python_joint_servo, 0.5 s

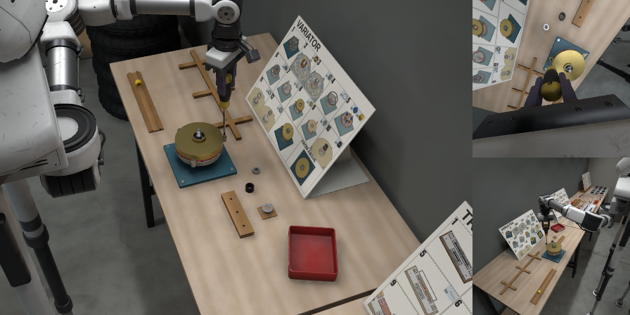R joints -85 111 81 108 67 92 -152, 642 210 1084, 0 0 -100, -80 -60 0, 31. Torso joints 669. Base. Camera 248 -831 1982, 26 64 -72, 93 -36 3
arm.servo_j([-1.487, 1.930, 1.409, 1.881, 1.176, 1.607, -2.645])
arm.gripper.move(0.031)
torso.move(0.669)
base.move(0.000, 0.000, 0.000)

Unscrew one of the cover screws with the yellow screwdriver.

arm.servo_j([-1.476, 1.897, 1.358, 1.872, 1.195, 1.669, -2.352])
arm.gripper.move(0.000)
